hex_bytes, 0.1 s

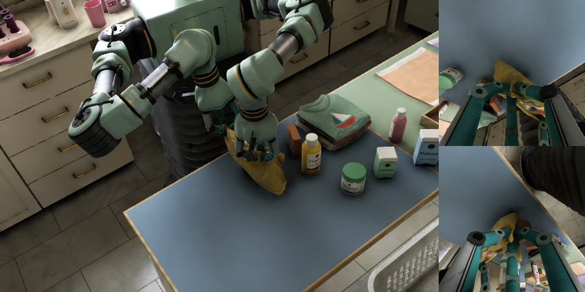R -71 722 800, 18 98 -3, 64 -9 76, 6, tips 0 -12 146, 8 5 144, -10 6 145. L 4 722 694, 2 99 12, -94 6 -33, 6, tips 0 13 145, 8 -5 143, -10 -6 144. Base. Camera 1704, -9 70 71, 99 12 0

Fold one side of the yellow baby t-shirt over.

7F38287B17F57F57EBFFF8008008008008008008008008007E97DA7BD7FD7FB7D8FFF800800800800800800800800800800800800
